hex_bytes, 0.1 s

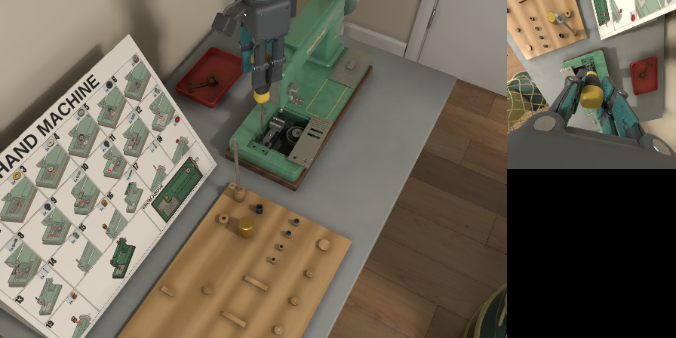R 9 605 622, 0 100 0, -42 0 91, 27. Base. Camera 840, -1 82 57, 100 1 0

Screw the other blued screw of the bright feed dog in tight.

7FE7F97F87FE7FE57BFFF800800800
